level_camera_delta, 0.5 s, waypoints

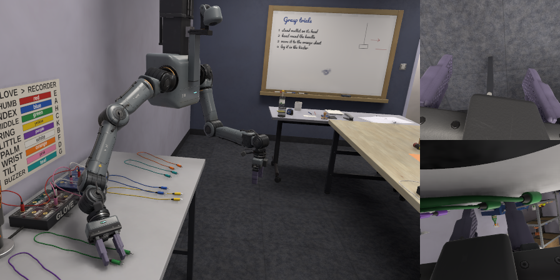R -253 616 808, 52 50 -69, 80 0 60, 39. L 290 690 1618, 0 100 0, -41 0 -91, 94. Base. Camera 1436, 1 29 96, 100 -5 0

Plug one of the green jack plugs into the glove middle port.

R500500499500500500475 L500500500 B500500500
